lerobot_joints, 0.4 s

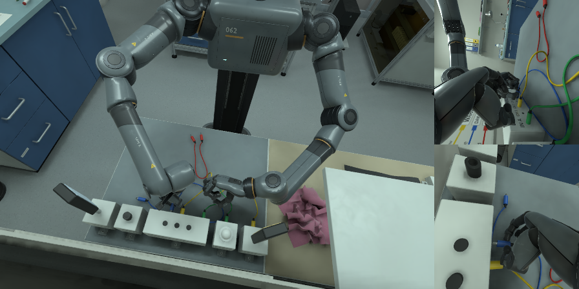R joints 72 51 -87 72 -99 77 -15, 603 -195 27, 34 29 -89, -47 -77 -43, 1, tips 17 33 107, 25 55 109, 6 45 63, -14 43 56. L joints 47 35 -59 72 -52 43 51, 587 -72 99, 48 -53 -70, 52 81 -26, 11, tips 17 -27 107, 26 -66 109, 6 -44 75, -13 -40 66. Torso joints 678. Base. Camera 782 -77 793, -51 1 -86, -10 99 7
{"right_j1.pos": 71.9, "right_j2.pos": 50.5, "right_j3.pos": -86.8, "right_j4.pos": 72.2, "right_j5.pos": -98.9, "right_j6.pos": 76.8, "right_j7.pos": -15.4, "right_grip.pos": 1, "right_thumb_x.pos": 16.6, "right_thumb_y.pos": 32.8, "right_thumb_z.pos": 107.2, "right_index_x.pos": 24.6, "right_index_y.pos": 54.9, "right_index_z.pos": 108.9, "right_middle_x.pos": 5.6, "right_middle_y.pos": 45.2, "right_middle_z.pos": 63.1, "right_ring_x.pos": -13.6, "right_ring_y.pos": 43.2, "right_ring_z.pos": 56.3, "left_j1.pos": 46.8, "left_j2.pos": 34.6, "left_j3.pos": -58.8, "left_j4.pos": 71.7, "left_j5.pos": -52.0, "left_j6.pos": 43.5, "left_j7.pos": 50.6, "left_grip.pos": 12, "left_thumb_x.pos": 17.3, "left_thumb_y.pos": -27.1, "left_thumb_z.pos": 107.5, "left_index_x.pos": 25.7, "left_index_y.pos": -65.9, "left_index_z.pos": 108.8, "left_middle_x.pos": 5.6, "left_middle_y.pos": -43.7, "left_middle_z.pos": 74.7, "left_ring_x.pos": -13.1, "left_ring_y.pos": -40.4, "left_ring_z.pos": 66.4, "t1.pos": 677.9, "forward.pos": 0.0, "left.pos": 0.0, "turn_left.pos": 0.0}

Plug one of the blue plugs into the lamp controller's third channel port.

{"right_j1.pos": 72.0, "right_j2.pos": 50.1, "right_j3.pos": -86.9, "right_j4.pos": 71.3, "right_j5.pos": -99.5, "right_j6.pos": 75.9, "right_j7.pos": -18.5, "right_grip.pos": 0, "right_thumb_x.pos": 20.4, "right_thumb_y.pos": 42.9, "right_thumb_z.pos": 102.4, "right_index_x.pos": 23.6, "right_index_y.pos": 45.7, "right_index_z.pos": 103.0, "right_middle_x.pos": 5.6, "right_middle_y.pos": 45.2, "right_middle_z.pos": 63.2, "right_ring_x.pos": -13.6, "right_ring_y.pos": 43.2, "right_ring_z.pos": 56.4, "left_j1.pos": 46.8, "left_j2.pos": 34.6, "left_j3.pos": -58.8, "left_j4.pos": 71.6, "left_j5.pos": -52.0, "left_j6.pos": 43.5, "left_j7.pos": 50.6, "left_grip.pos": 12, "left_thumb_x.pos": 17.3, "left_thumb_y.pos": -27.0, "left_thumb_z.pos": 107.5, "left_index_x.pos": 25.9, "left_index_y.pos": -65.9, "left_index_z.pos": 108.8, "left_middle_x.pos": 5.6, "left_middle_y.pos": -43.7, "left_middle_z.pos": 74.8, "left_ring_x.pos": -13.4, "left_ring_y.pos": -41.2, "left_ring_z.pos": 65.7, "t1.pos": 677.9, "forward.pos": 0.0, "left.pos": 0.0, "turn_left.pos": 0.0}
